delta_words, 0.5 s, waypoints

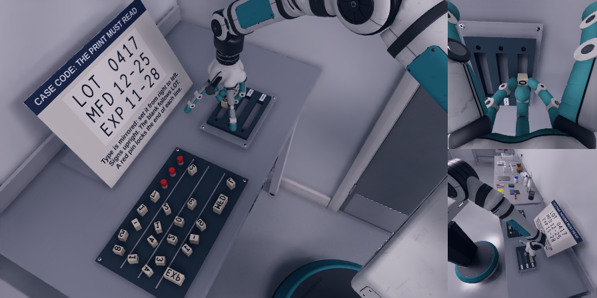R 6 799 695, -4 100 -8, -18 7 98, 89, tips 0 -119 127, 112 -36 129, 10 14 147, 13 -17 94, -15 -5 147. Base. Camera 849, 0 83 55, 100 0 0

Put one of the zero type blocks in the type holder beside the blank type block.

R right 1 down 5 away 5 ccw 1 close 15t500500500i500500500m495496497r500500501l505503498 B500500500
